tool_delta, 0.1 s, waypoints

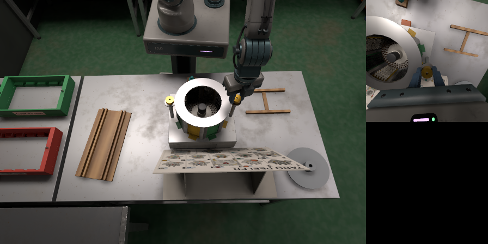R 168 648 398, 0 100 0, 96 0 29, 27. Base. Camera 848, -2 90 43, 100 3 0

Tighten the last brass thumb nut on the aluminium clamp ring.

R500500500500500476516 B500500499
